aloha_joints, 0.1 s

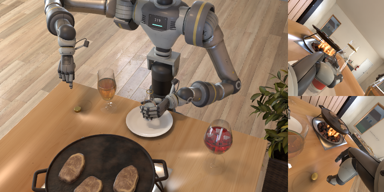R joints 108 67 -104 118 -100 56 -150, 504 -221 162, 0 0 -100, 90 43 0, 29, tips 12 11 104, 13 68 105, 5 36 62, -8 34 56, -18 33 50. L joints -7 31 -16 129 31 -19 84, 451 78 98, 34 -94 -3, -94 -34 -6, 14, tips 14 -24 102, 18 -54 103, 4 -47 102, -10 -52 101, -23 -66 91. Torso joints 420. Camera 1442 545 1069, -69 -32 -64, -42 91 0
[-0.129, 0.540, -0.276, 2.259, 0.533, -0.324, 1.470, 0.18, 0.014, -0.024, 0.102, 0.018, -0.054, 0.103, 0.004, -0.047, 0.102, -0.010, -0.052, 0.101, -0.023, -0.066, 0.091, 1.887, 1.176, -1.813, 2.066, -1.753, 0.976, -2.613, 0.36, 0.012, 0.011, 0.104, 0.013, 0.068, 0.105, 0.005, 0.036, 0.062, -0.008, 0.034, 0.056, -0.018, 0.033, 0.050, 0.420]

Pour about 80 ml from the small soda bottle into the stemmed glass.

[-0.115, 0.549, -0.212, 2.325, 0.563, -0.443, 1.525, 0.01, 0.018, -0.060, 0.084, 0.017, -0.032, 0.096, 0.004, -0.043, 0.101, -0.010, -0.048, 0.100, -0.023, -0.063, 0.092, 1.887, 1.176, -1.813, 2.067, -1.754, 0.977, -2.612, 0.36, 0.012, 0.011, 0.104, 0.013, 0.068, 0.105, 0.005, 0.036, 0.062, -0.008, 0.034, 0.056, -0.017, 0.033, 0.050, 0.420]
